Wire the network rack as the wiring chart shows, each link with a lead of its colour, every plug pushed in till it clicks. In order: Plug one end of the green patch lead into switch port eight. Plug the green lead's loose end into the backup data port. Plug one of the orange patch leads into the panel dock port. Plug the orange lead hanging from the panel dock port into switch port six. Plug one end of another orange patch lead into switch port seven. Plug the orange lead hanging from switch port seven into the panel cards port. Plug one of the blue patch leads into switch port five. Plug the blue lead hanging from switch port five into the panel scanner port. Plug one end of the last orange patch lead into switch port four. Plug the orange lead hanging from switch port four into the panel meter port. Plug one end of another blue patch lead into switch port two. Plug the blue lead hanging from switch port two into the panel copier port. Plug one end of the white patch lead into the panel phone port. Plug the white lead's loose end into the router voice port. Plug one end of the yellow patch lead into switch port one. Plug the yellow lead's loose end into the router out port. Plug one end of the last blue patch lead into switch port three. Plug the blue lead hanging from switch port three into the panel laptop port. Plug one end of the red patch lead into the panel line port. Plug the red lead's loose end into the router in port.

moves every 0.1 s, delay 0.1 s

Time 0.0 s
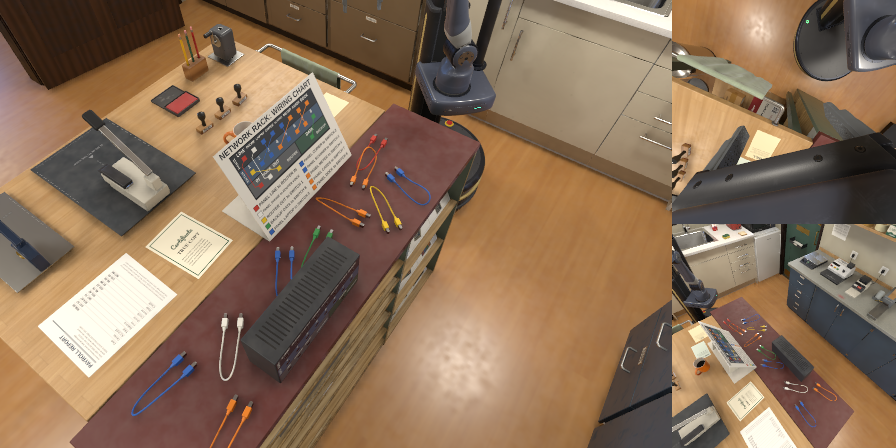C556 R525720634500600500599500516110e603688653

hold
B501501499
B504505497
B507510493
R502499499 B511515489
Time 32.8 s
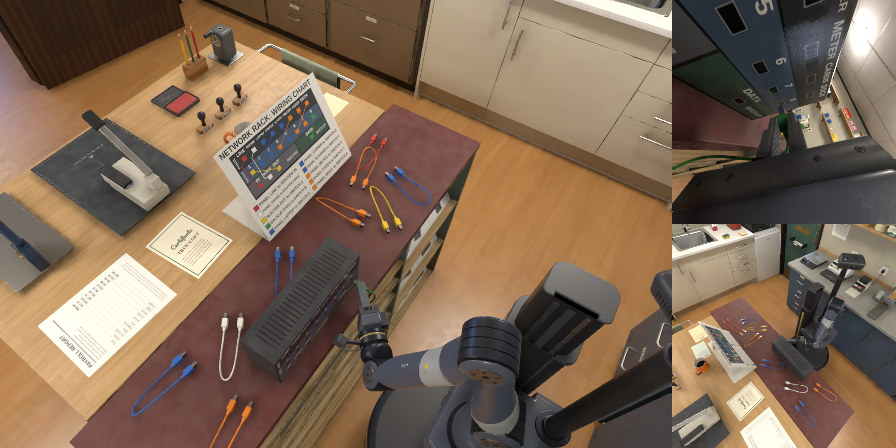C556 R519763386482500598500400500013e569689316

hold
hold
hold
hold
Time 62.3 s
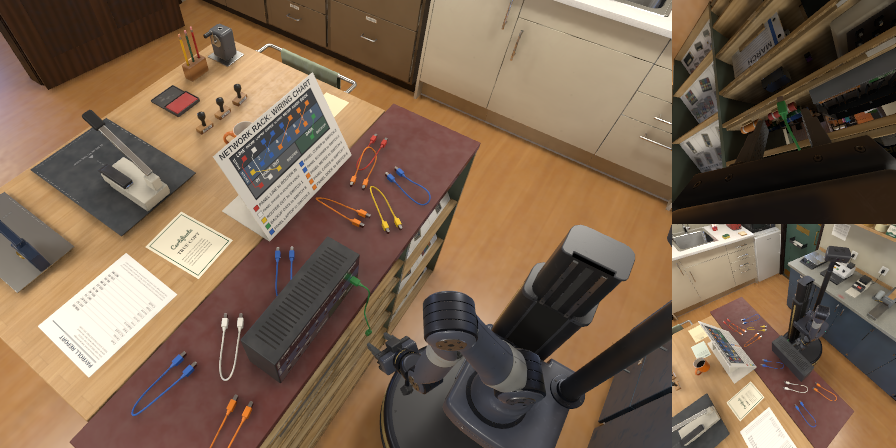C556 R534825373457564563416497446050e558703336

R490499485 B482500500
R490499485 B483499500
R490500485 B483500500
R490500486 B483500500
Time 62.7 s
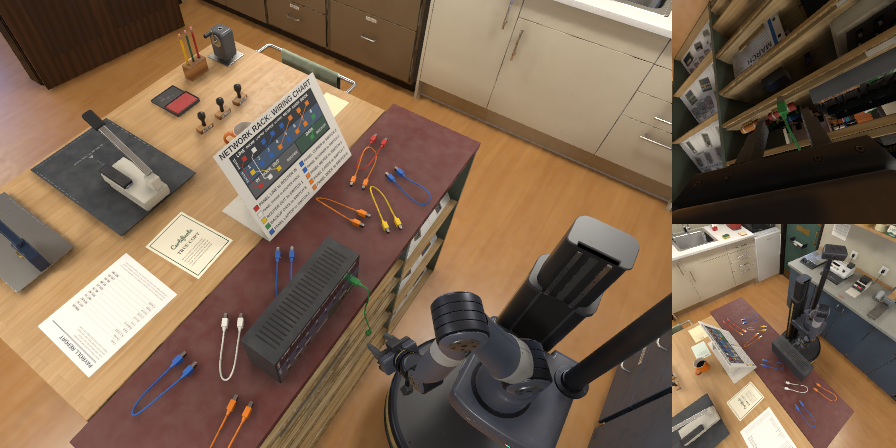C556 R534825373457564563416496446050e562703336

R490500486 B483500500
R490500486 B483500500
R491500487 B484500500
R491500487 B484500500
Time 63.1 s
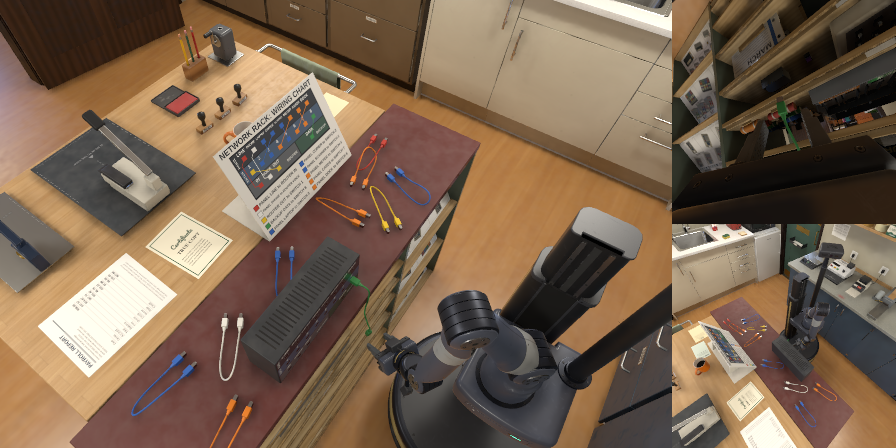C556 R534825373457564563416497446050e567703337

R491500487 B485500500
R492499488 B485500500
R492499488 B486500500
R493500489 B486500500
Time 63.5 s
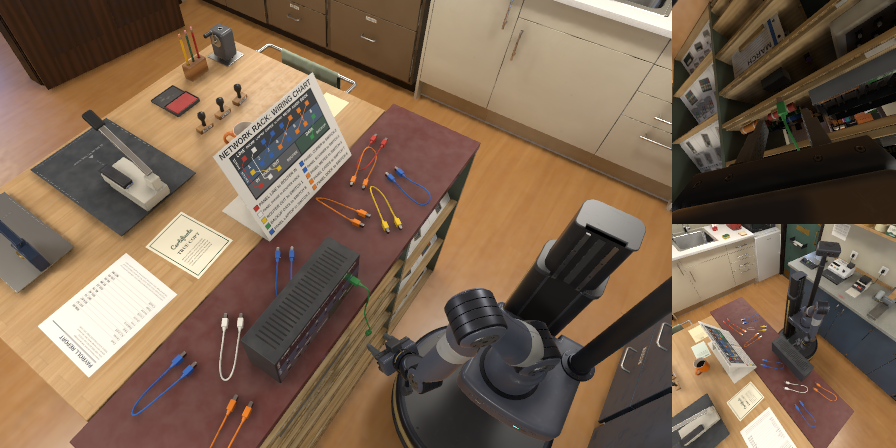C556 R534825373457564563416497446050e571704338

R492500489 B487500500
R492500490 B487500500
R493500490 B488501500
R494500490 B489501500
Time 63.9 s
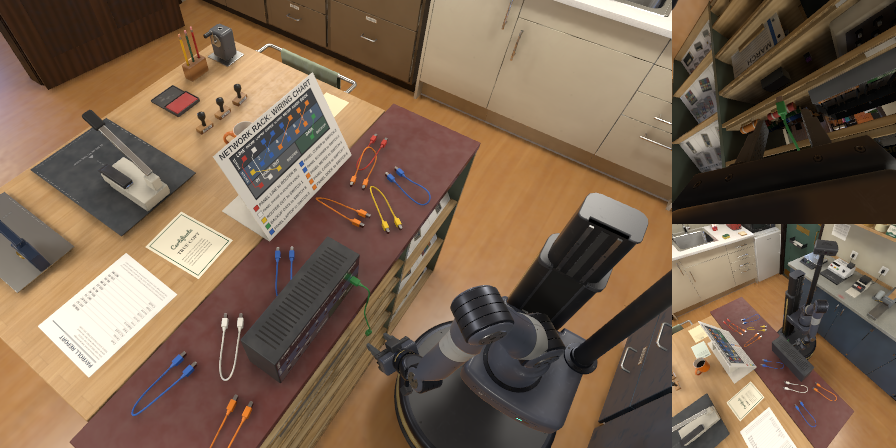C556 R534825373457564563416497446050e574704340

R495499491 B490500500
R495499492 B491499500
R495500493 B491500500
R496500494 B492500500
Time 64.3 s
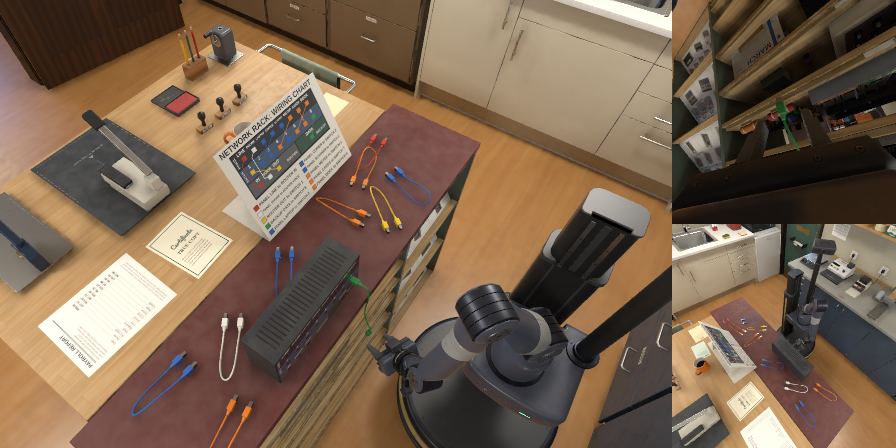C556 R534825372457564563416497446050e577705341

R497500495 B493500500
R496500495 B494500500
R497500496 B495500500
R498499497 B496500500
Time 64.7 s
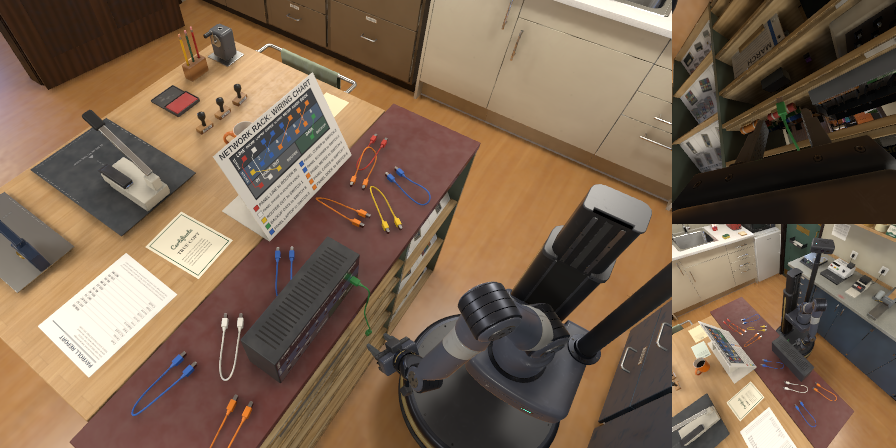C556 R534825372457564563416497446050e578705342

R499499498
B498500500
R499500499
hold
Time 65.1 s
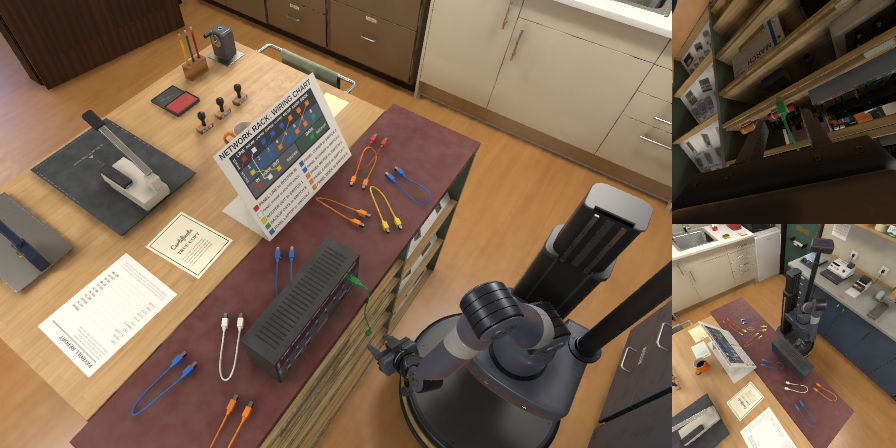C556 R534825372457564563416497446050e579705342

hold
hold
R500500501500500500503
R500501502
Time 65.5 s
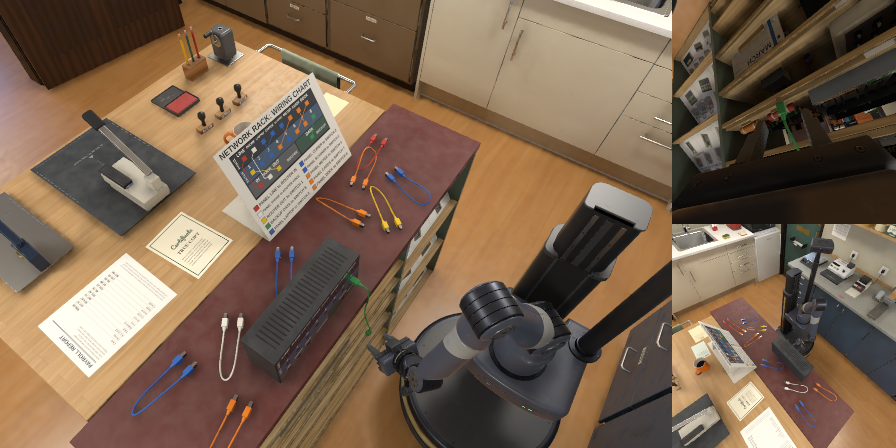C556 R534825372457564563416497446050e579706342

R499503503500500500491
R499503504
R499503504
R499503504
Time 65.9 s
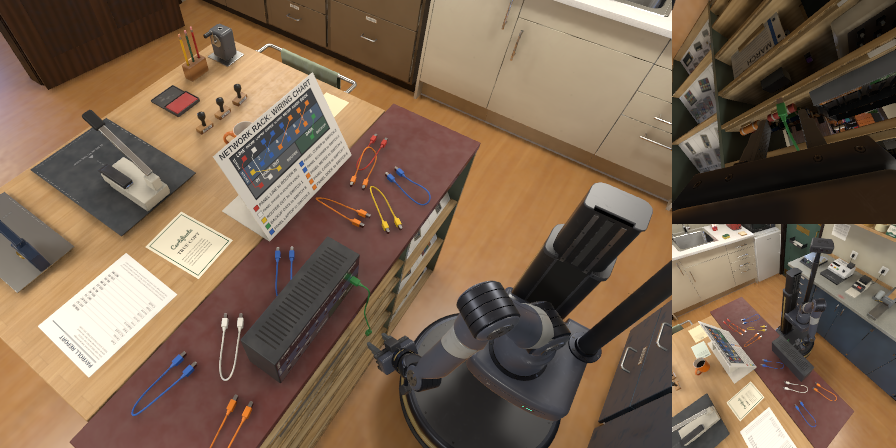C556 R533826374457564563416497446042e578706343

R499503504
R499503504500499500495
R498503504
R498503504500500501500
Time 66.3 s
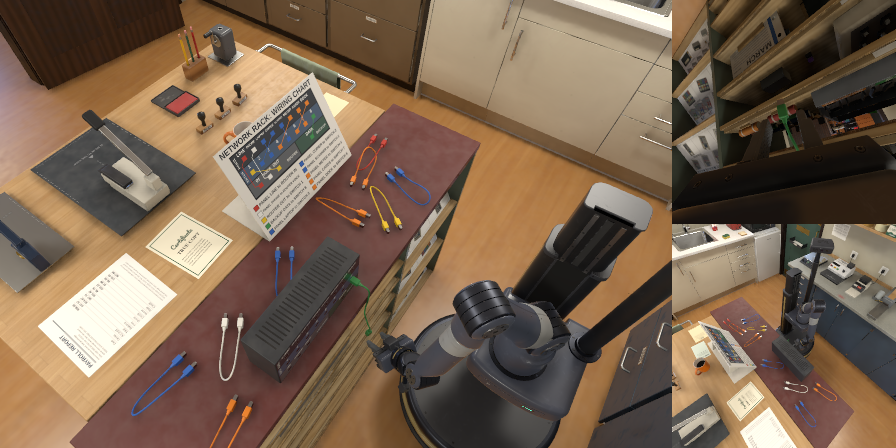C556 R533828375456564563416497445037e576707344

R498503504
R498503505
R498503505501500500497
R499503504
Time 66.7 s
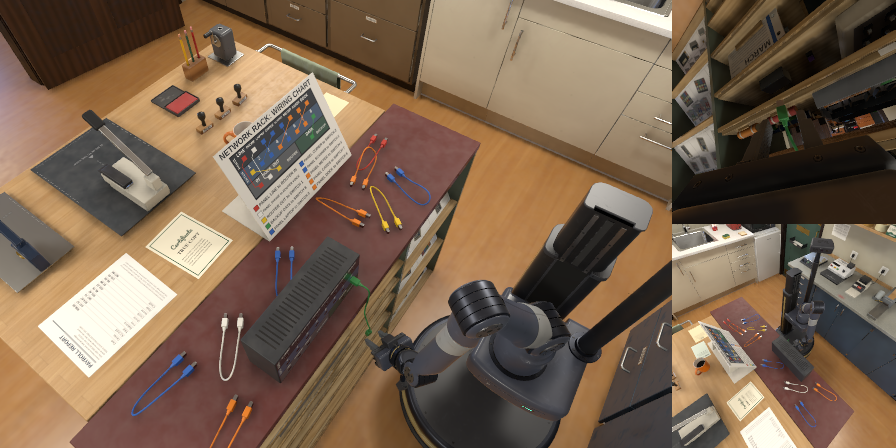C556 R532829377456564563416496445034e574709345

R499503504
R498503504
R498503504
R498503504
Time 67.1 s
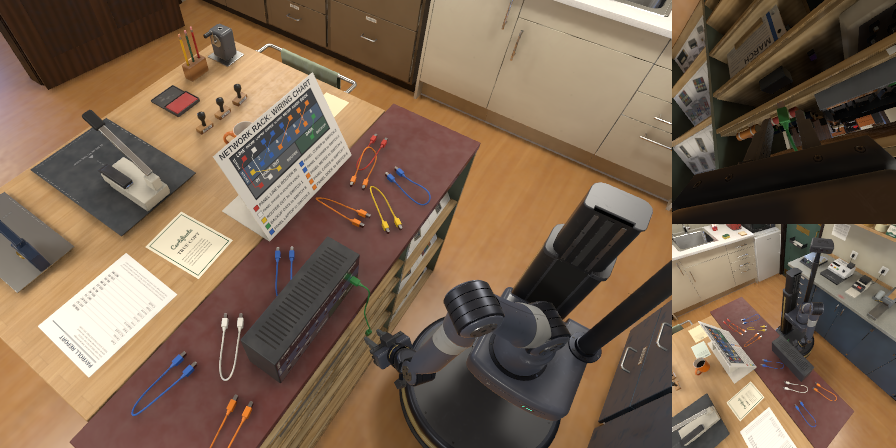C556 R531831379456563564416496445034e572711346

R498503505500499500503
R498503505
R498503504500500500495
R497503503
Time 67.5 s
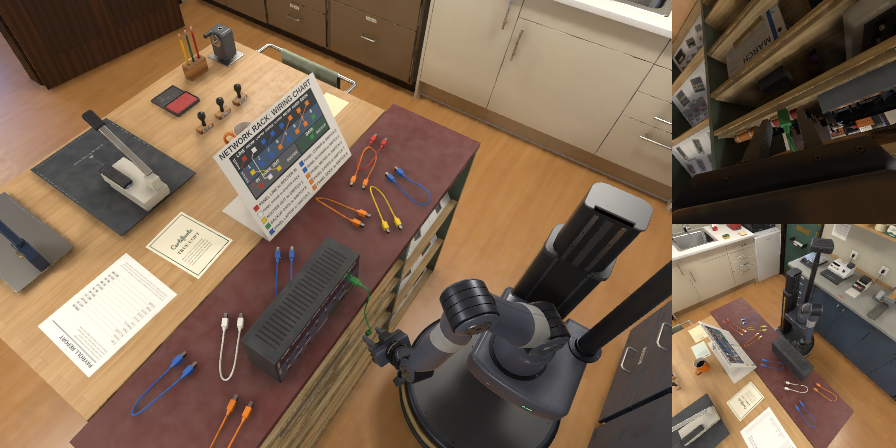C556 R530832381455563563417497445037e571712347

R497503503
R498502503
R500501503
hold
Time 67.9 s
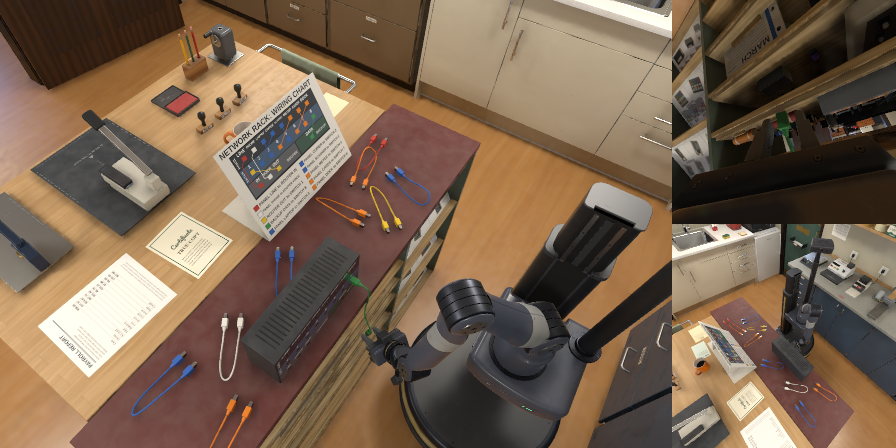C556 R529833382456563564417497445032e569713348

hold
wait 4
R500500501
hold
hold
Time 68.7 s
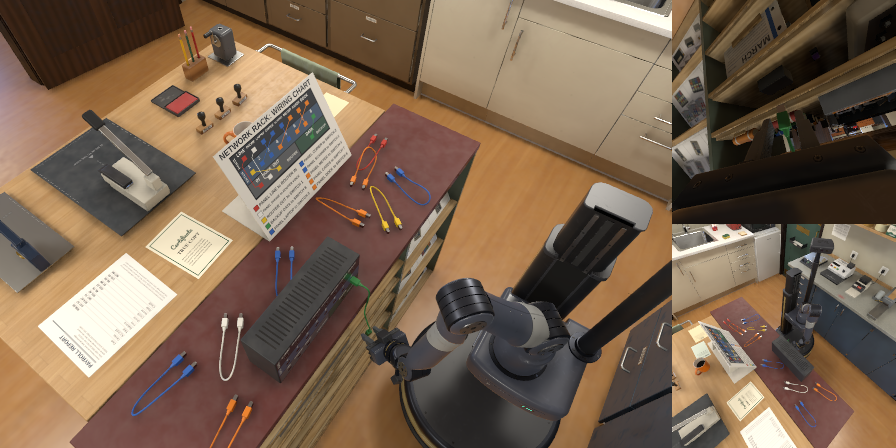C556 R529834383456563564417497445032e569713348

hold
R501499500500500500468
hold
hold
R500500500
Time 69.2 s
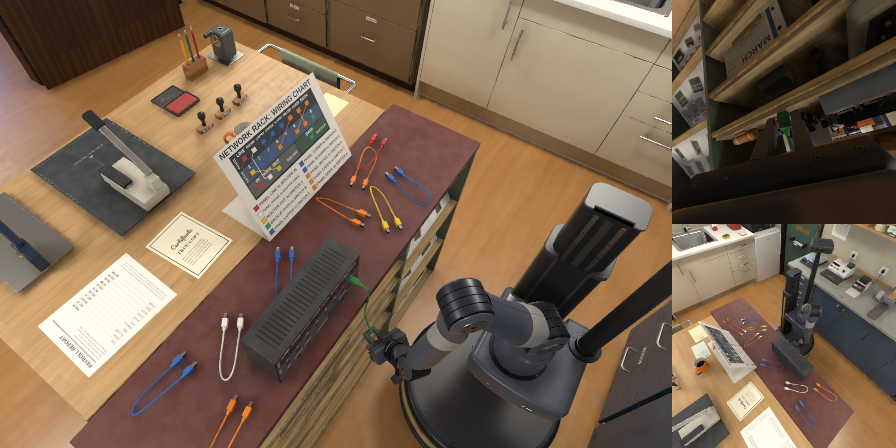C556 R529833383456563564417497445017e569713348

hold
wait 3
R502497499
R504494498
R506490497
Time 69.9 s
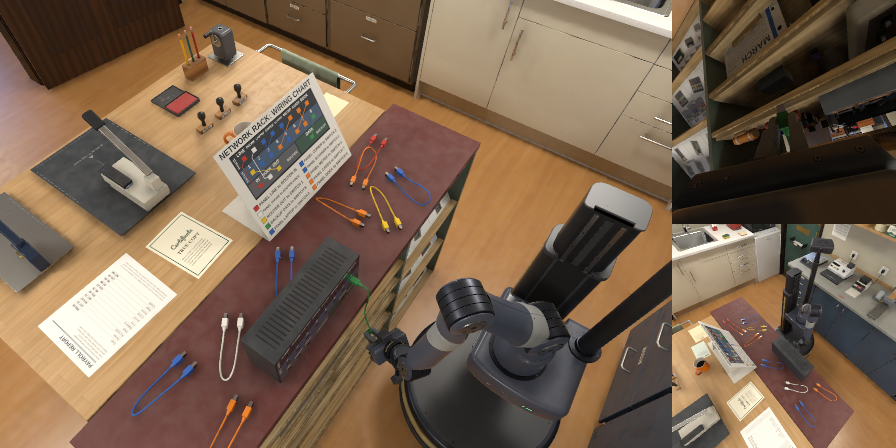C556 R529833382456563564417497445015e569713348

R507486495
R509483494500501501500
R510482494499502502500
R507483494496504504500
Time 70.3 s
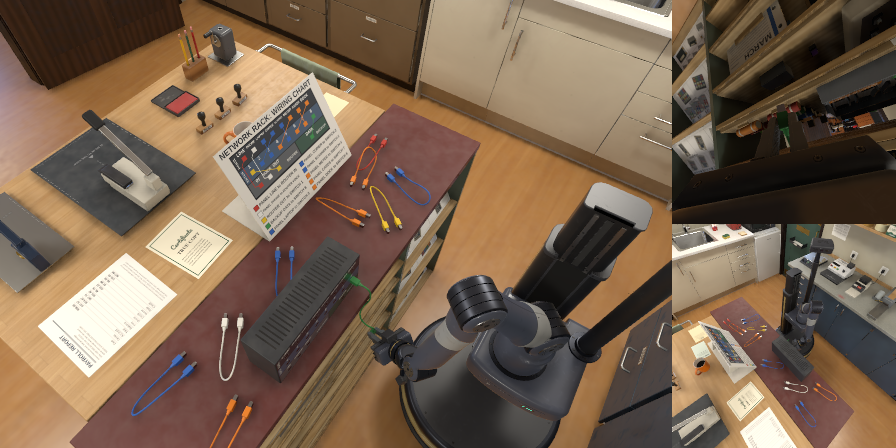C556 R532828380455563564416496445015e575708347

R506484494494507507500
R504486494493509509500
R503487495492510511500
R503487496491510511500
